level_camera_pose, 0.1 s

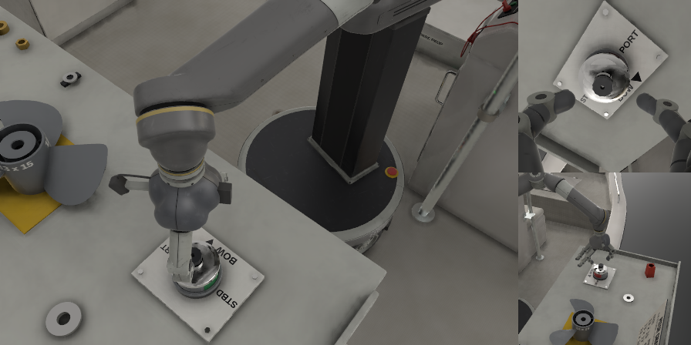R -103 685 350, -3 100 -7, 10 8 99, 73, tips 0 -47 171, 30 125 157, 0 49 176, -30 124 157. Camera 816, 1 82 58, 100 -1 0
R474671338497600493510508599073t500500500i500500500m500500500r500500500

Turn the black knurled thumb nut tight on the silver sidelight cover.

R476662342490597479490520597116t500476505i500499501m500521502
